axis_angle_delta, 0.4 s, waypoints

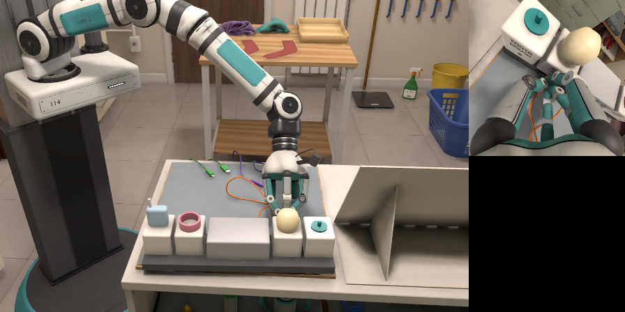R 796 185 916, 50 -46 -73, -81 -55 -21, 0, tips 0 -4 144, 10 -1 143, 0 4 144, -7 13 147, -11 -8 145. Base. Camera 1299 -414 1560, -64 56 -53, 67 75 0

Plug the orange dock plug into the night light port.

position: -1.5 2.5 -1.7; rotation: 0.43 0.51 0.75 5.6; gripper: 0.1; thumb: 0.0 0.9 -0.6; index: -1.3 0.3 -0.8; middle: -0.6 -1.3 -1.1; ring: 1.1 -1.8 -1.3; little: 1.5 1.0 -1.0
